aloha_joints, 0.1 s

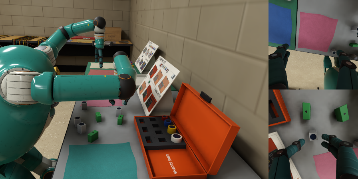R joints 115 31 -65 92 88 -99 -76, 470 51 80, 0 0 -100, -95 31 0, 45, tips 0 -32 145, 12 31 147, -12 30 146. L joints 127 103 -69 119 -63 104 -41, 401 328 231, -1 0 -100, 0 -100 0, 126, tips 0 75 145, 12 -74 147, -12 -74 147. Torso joints 341. Base. Camera 250 -939 518, 27 90 -34, 96 -27 5
[2.213, 1.790, -1.201, 2.069, -1.107, 1.819, -0.714, 1.00, 0.000, 0.075, 0.145, 0.012, -0.074, 0.147, -0.012, -0.074, 0.147, 1.998, 0.535, -1.132, 1.607, 1.528, -1.736, -1.329, 0.36, 0.000, -0.032, 0.145, 0.012, 0.031, 0.147, -0.012, 0.030, 0.146, 0.341, 0.000, 0.000, 0.000]

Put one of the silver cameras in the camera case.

[2.213, 1.789, -1.201, 2.069, -1.107, 1.819, -0.715, 1.00, 0.000, 0.075, 0.145, 0.012, -0.074, 0.147, -0.012, -0.074, 0.147, 1.991, 0.532, -1.137, 1.605, 1.519, -1.730, -1.335, 0.36, 0.000, -0.031, 0.145, 0.012, 0.030, 0.146, -0.012, 0.030, 0.146, 0.341, 0.000, 0.000, 0.000]
